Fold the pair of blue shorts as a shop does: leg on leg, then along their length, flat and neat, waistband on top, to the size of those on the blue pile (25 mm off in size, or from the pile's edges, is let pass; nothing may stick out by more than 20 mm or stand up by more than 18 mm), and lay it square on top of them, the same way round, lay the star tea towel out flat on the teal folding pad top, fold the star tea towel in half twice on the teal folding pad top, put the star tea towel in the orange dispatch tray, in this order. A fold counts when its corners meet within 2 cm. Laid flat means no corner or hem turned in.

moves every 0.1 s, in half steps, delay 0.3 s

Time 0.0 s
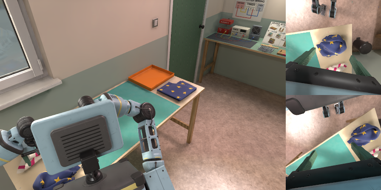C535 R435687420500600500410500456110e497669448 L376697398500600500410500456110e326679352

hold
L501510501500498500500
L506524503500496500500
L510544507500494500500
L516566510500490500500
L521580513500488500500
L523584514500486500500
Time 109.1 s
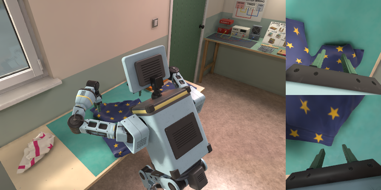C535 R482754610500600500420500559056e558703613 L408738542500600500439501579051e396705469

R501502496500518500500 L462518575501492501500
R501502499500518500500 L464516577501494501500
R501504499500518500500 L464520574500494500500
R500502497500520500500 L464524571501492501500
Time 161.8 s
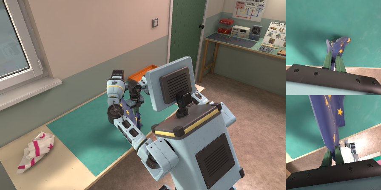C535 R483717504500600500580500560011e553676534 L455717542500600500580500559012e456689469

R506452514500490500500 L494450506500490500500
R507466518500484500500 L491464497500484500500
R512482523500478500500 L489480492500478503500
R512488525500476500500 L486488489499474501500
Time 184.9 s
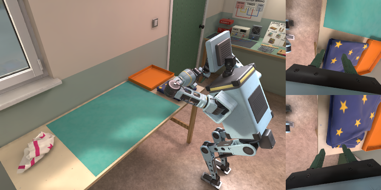C535 R623739641472593525412465532055e689691685 L584739601473593525432463563055e546687531

R483486531498468487500 L465484507494500494500
R482486533498468487500 L465484510494500494500
R482486533498468487500 L466484509494500494500
R483486534498468487500 L466482506496500496500
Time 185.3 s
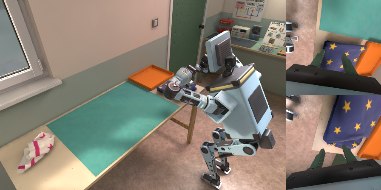C535 R619736648476596517404474511055e692692686 L576736602478595521430469565055e545688527

R486486534500468489500 L465482505496500496500e501494493
R486486534500468489500 L463484506494500494500
R486484531498468487500 L465484507494500494500
R486482531500468486500 L465486507494500494500
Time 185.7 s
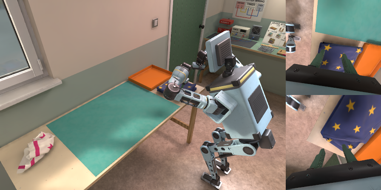C535 R616733655482598511402484488055e691693687 L569732603482597517429475566055e545689526

R486482531500468486500 L466488506494500494500
R486484531500470489500 L468488505496498496500
R492492520499480493500 L479492504
L493496501500500500500
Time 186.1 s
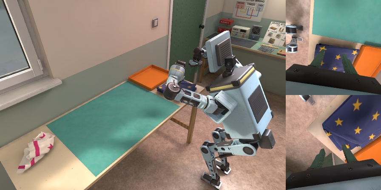C535 R613729662490599507407493465055e689693686 L561729605486598513428481567055e545688525

hold
hold
R492504506500498500503
R480512514500496500510
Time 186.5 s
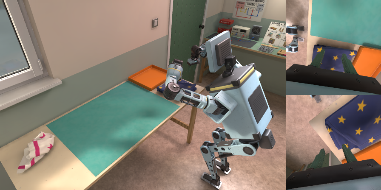C535 R611728665493600505411497454055e686693685 L558728605488599511428483567055e545688526

R465524524500492497500e472504492
R452530532499488496507
R445534536499486496500
R444536537497486497508
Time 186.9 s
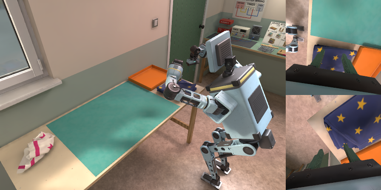C535 R608729667494600505412497452065e685694685 L558728605487599511428483567055e545688526

R445540539497486497500
R447540540499486496507
R448540539499486496500
R449538534499486499503
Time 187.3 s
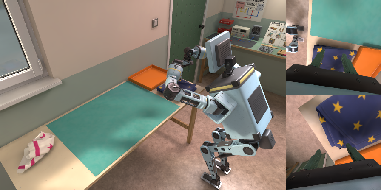C535 R597737675497600502418498443080e675697682 L558728605487599512428483567055e545689526

R461530526499490499500
R473518516501494499500
R486508509
R494504503501498501500
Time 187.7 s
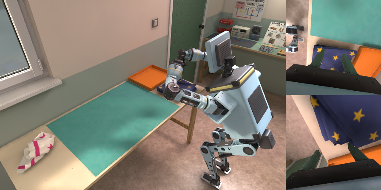C535 R586745682499600500424500435090e664701676 L558728605487599511428483567055e545689526

hold
R501500501500500500500
hold
R501498501499500501504
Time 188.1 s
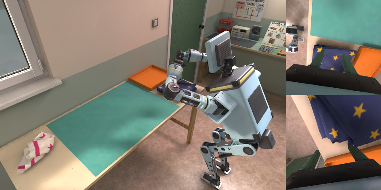C535 R583747684500600501425500433090e659702673 L558728605487599511428483567055e545689526

R509498503496500504500
R520496508492498509500
R540494514485496516500
R554492517479496521506
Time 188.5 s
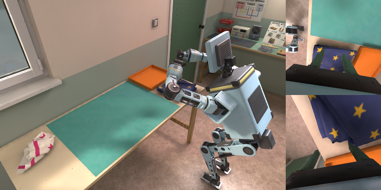C535 R583746684499600500425499433094e659702674 L558728605487599511428483567055e545689526

R558494515476496524500
R555494512475494526504
R555492512475494526500
R557492514475496523504
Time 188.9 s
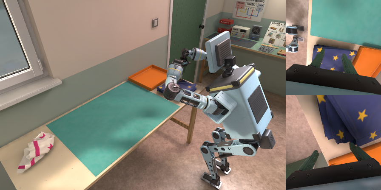C535 R592745687487598488428482433100e672705682 L558728605487599512428483567055e545689526

R557494514475496523500e585524516
R557496514476494524500
R551500508475496526500
R542508500473498524500
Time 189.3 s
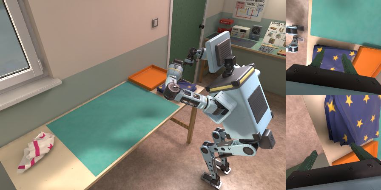C535 R604744690470590470436457436108e692711689 L558728605487599512428483567055e545689526

R534514494475498523500
R531518488475500523500
R530520487475500523500
R528518488475500526500
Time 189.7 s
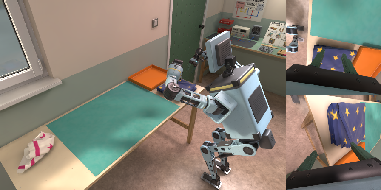C535 R615744691456576453448435445108e708718691 L558728605487599511428483567055e545689526

R528518488475500526500
R530516490475500523500
R531514488475500523500
R528514488475500523500
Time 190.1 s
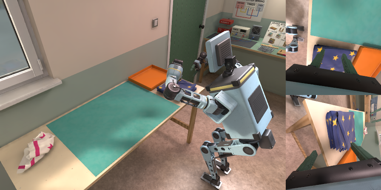C535 R621748689444557440461418458108e720725690 L558728605487599512428483567055e545689526

R527514490476500521500e528544483
R524512493480498520500e517568477
R523514494483498517500e511578472
R518512496486500514500e507564473
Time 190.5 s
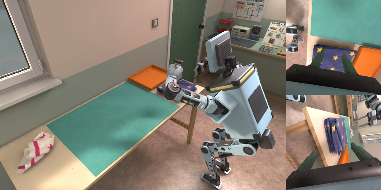C535 R627751686436535432476406475108e729732687 L558728605487599512428483567055e545689526

R514508497489500509500e504544479
hold
R501502499499500501500
hold
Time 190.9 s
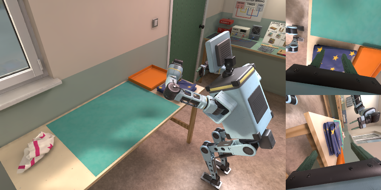C535 R632754685433519429487402486108e732746682 L558728605487599512428483567055e545689526

hold
R496496499504500496497
R490494496508500491496
R483488492515500484500
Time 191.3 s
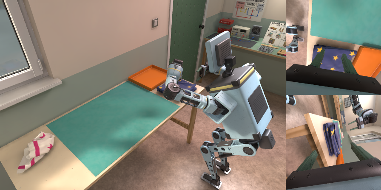C535 R632754685432517428488401488108e733748680 L558728605487599511428483567055e545689526

R477482489521500479496
R476480490524500479500
R476482490524500479496
R477482489524500476500
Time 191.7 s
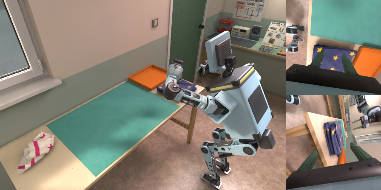C535 R630752684434529430480404479100e732746682 L558728605487599511428483567055e545689526

R477482489524500476496
R476482490524500479500
R476482493524500479496
R476482493524500476500
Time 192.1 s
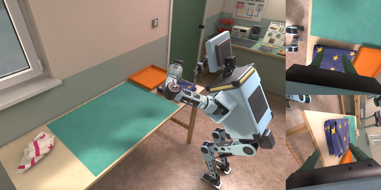C535 R625748682441551437465414463092e726740685 L558728605487599511428483567055e545689526

R477484492524500476496
R477492489524500479500
R473502488524500479496
R472508486525500477500
